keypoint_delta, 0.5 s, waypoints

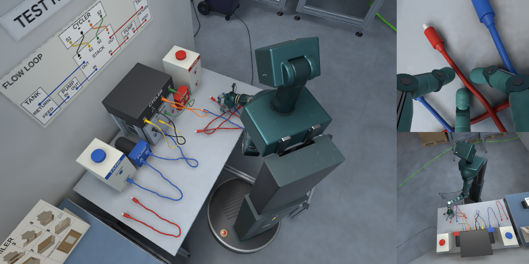R 69 1216 896, -46 83 31, 69 56 -47, 22, tips 0 -20 153, 17 10 152, -16 9 152. Base. Camera 2055, -6 86 50, 100 6 0

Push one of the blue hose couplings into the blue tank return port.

R500471500497498502503503497t500501500i501501500m500501501 B500500500
